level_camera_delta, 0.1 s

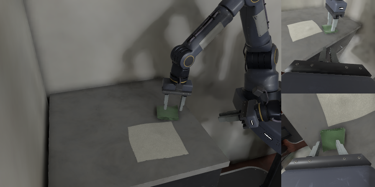R 136 585 802, -7 100 1, -100 -7 4, 53. L 307 566 710, -80 47 37, 42 0 91, 13. Camera 1506, 0 55 84, 100 -1 0

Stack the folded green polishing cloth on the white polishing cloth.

R499510498500500500500 L500500500
